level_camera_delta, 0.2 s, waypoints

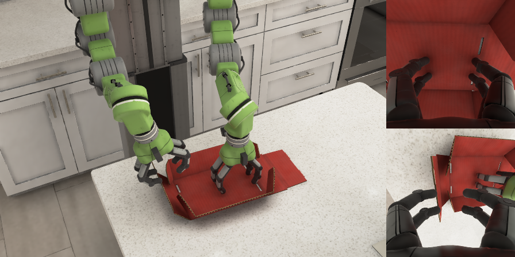R -88 801 780, 26 96 10, 90 -28 34, 44, tips 18 -31 131, 18 29 130, -18 29 130, -18 -28 130. L 94 905 848, 0 100 -1, 93 0 36, 81, tips 19 48 147, 18 -49 146, -18 -48 146, -18 48 147. Base. Camera 923, -2 64 77, 100 3 0

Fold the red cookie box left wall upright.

R496547497506500484490t500505499i500496500m500495500r500504501 L499514503502500501506i500494501m500500500r500502501 B500500500
